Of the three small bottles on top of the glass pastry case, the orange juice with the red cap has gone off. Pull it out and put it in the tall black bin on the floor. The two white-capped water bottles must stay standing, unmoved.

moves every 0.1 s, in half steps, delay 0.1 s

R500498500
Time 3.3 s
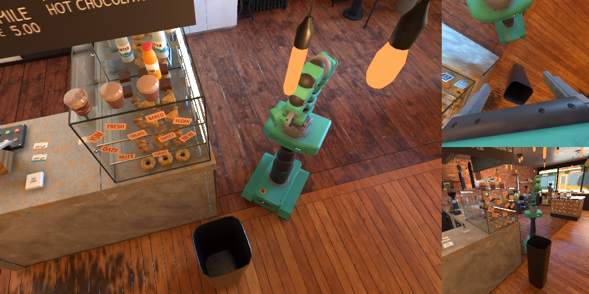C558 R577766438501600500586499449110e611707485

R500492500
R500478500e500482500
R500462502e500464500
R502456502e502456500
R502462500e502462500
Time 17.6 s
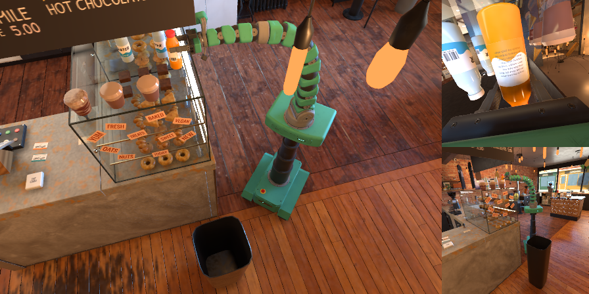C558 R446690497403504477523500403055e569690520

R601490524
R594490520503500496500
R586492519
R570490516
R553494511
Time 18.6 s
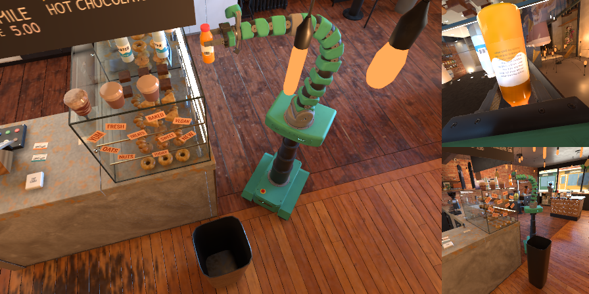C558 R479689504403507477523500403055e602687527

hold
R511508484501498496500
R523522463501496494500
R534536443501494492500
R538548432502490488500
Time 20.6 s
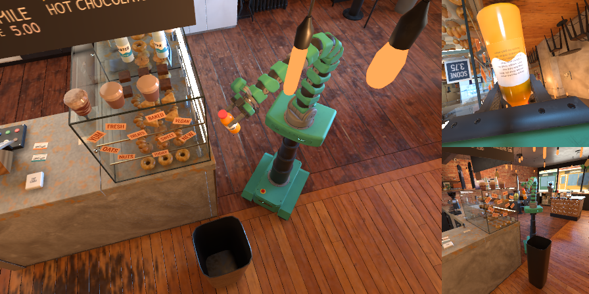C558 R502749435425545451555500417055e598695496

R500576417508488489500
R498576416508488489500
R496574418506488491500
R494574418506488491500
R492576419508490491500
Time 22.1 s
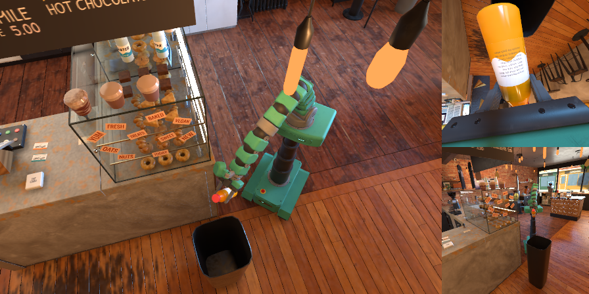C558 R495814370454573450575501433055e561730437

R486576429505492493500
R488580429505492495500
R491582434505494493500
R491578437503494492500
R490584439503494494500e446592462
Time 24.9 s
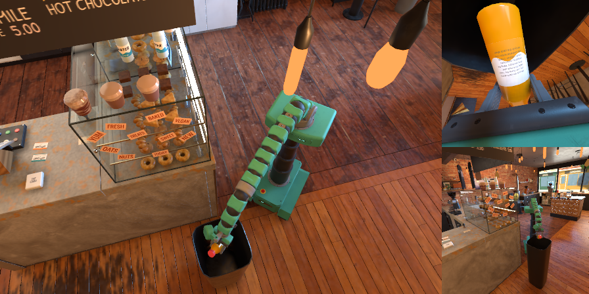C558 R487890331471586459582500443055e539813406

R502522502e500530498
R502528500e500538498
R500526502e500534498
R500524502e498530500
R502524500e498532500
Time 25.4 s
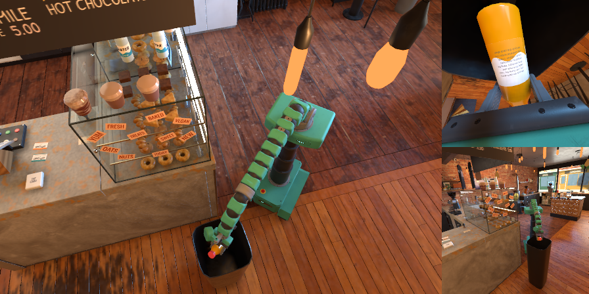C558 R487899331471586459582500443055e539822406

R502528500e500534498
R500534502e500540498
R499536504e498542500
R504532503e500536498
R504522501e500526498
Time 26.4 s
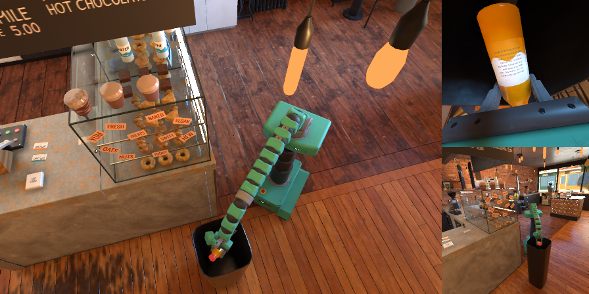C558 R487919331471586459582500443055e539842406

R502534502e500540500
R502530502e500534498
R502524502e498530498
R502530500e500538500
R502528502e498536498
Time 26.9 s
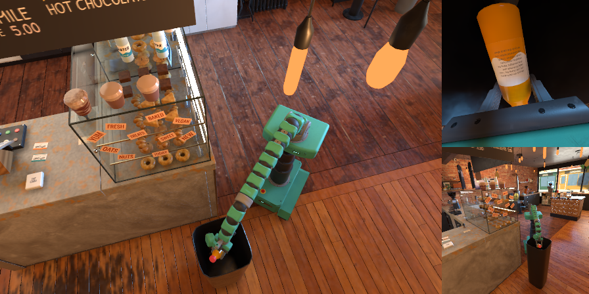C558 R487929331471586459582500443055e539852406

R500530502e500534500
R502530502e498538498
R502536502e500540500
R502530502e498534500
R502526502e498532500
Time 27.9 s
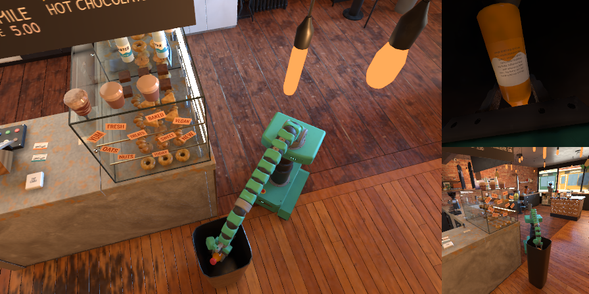C558 R487948331471586459582500443055e539870406

hold
hold
hold
hold
R502496502500500500540
R500496502500500500540
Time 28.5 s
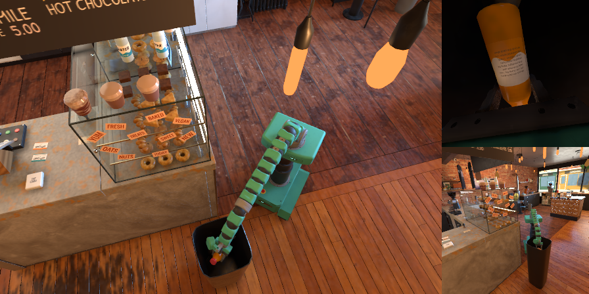C558 R487948331471586459582500443055e539870406

R502494502500500498540
R502496500500500498515
hold
R500498502
hold
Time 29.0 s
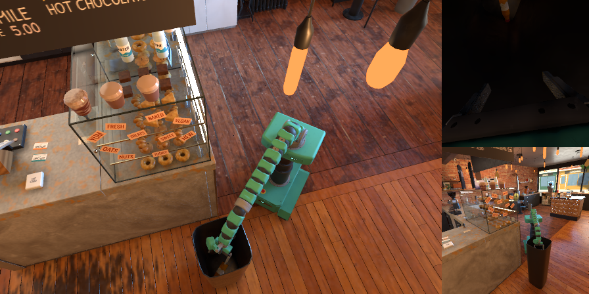C558 R488947331472587459582499443110e539871406

R500492502
R502486500
R502474502
R502458502502500500500
R501438504
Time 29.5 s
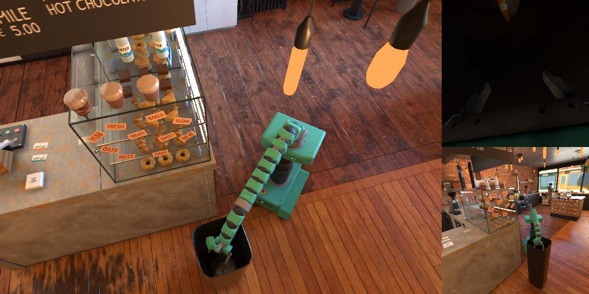C558 R488945331472587459582499443110e538868406

R503416505502500498500
R507402509505500497500
R508396512507500495500
R511388516509500493500
R513392520511500494500
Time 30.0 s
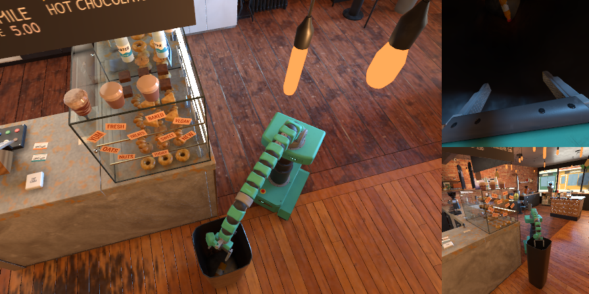C558 R489925333473588461582500442110e539848406

R516394523514500492500
R516402523514500490500
R516410523512500490500
R514426523512500492500
R513444518509500493500
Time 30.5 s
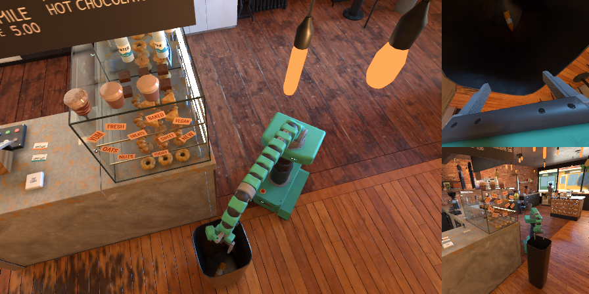C558 R493900339479593470582500442110e541830408

R508466512507500495500
R505484505
hold
hold
hold
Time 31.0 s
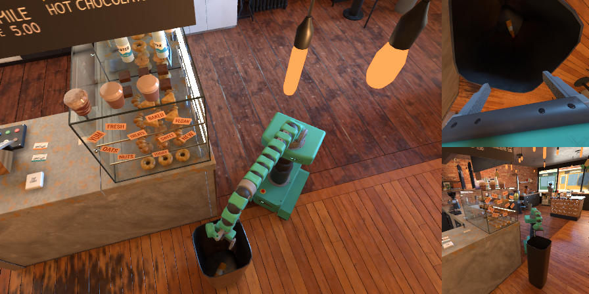C558 R495892341482595475582500442110e541828408

hold
hold
R502494500
hold
hold
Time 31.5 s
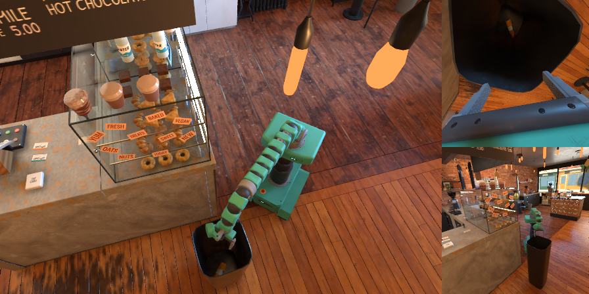C558 R495892341482595475582500442110e541828408

hold
hold
hold
hold
hold
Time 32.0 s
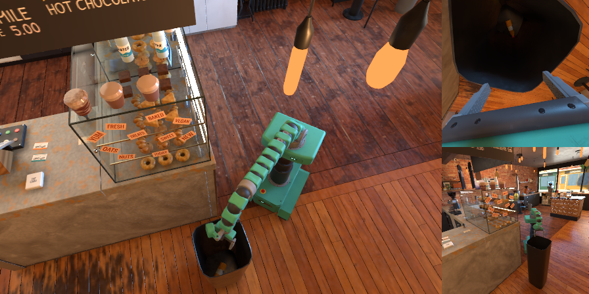C558 R495892341482595475582500442110e541829408

hold
hold
hold
hold
hold
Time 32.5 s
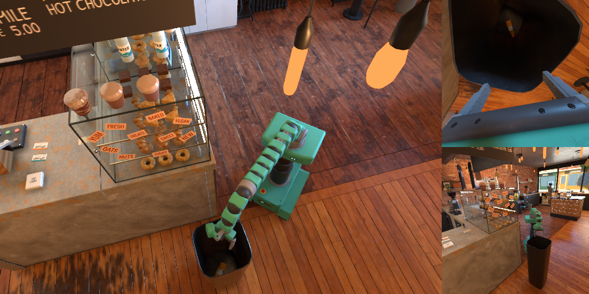C558 R495892341482595475582500442110e541829408

done
